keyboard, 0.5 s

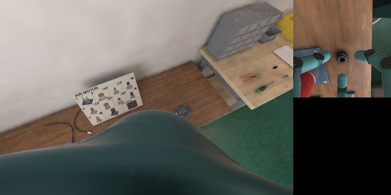R -282 920 -37, 0 100 -1, -23 0 -97, 50, tips 0 -33 152, 29 17 152, -28 16 153. Base. Camera 957, 0 90 44, 100 0 0

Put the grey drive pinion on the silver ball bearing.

> d1 f17 x26 thumb 0 6 -2 index -7 -3 -2 middle 7 -4 -3
